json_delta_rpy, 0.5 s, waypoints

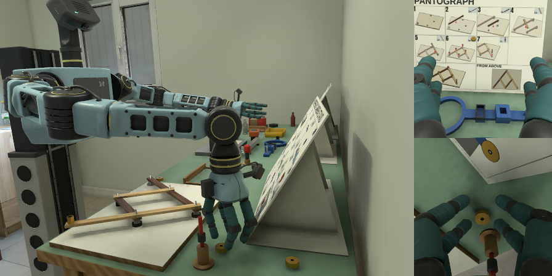R 611 -359 19, 1 0 -100, 70 -72 1, 30, tips 19 -24 131, 19 23 131, -19 23 131, -19 -24 131. L 646 464 165, 98 -14 -13, -14 -99 0, 112, tips 19 66 131, 19 -66 131, -19 -66 131, -19 66 131. Base. Camera 701 -894 326, -22 95 -20, 98 21 -5

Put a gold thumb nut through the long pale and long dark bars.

{"right": {"position": {"x": -1.3, "y": 2.8, "z": -16.0}, "thumb": {"thumb_x": 0.0, "thumb_y": 0.2, "thumb_z": 0.2}, "index": {"index_x": 0.0, "index_y": 0.4, "index_z": 0.1}, "middle": {"middle_x": 0.0, "middle_y": 0.4, "middle_z": 0.1}, "ring": {"ring_x": 0.0, "ring_y": -0.3, "ring_z": 0.2}}, "left": {"position": {"x": 0.1, "y": -0.1, "z": 0.0}}}
